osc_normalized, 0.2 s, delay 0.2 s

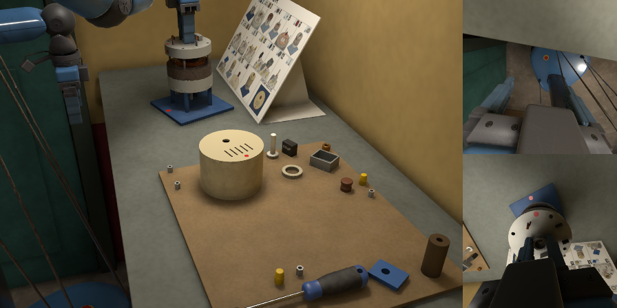R 460 256 1051, -1 0 -100, -10 100 0, 27. L 161 211 904, 0 0 -100, 0 -100 0, 94. Base. Camera 252 -916 1406, 23 83 -51, 96 -27 -1

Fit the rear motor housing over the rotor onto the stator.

[0.001, -0.001, -0.031, 0.000, 0.000, 0.000, 0.64, 0.000, 0.000, 0.000, 0.000, 0.000, 0.000, -1.00, 0.000, 0.000, 0.000]
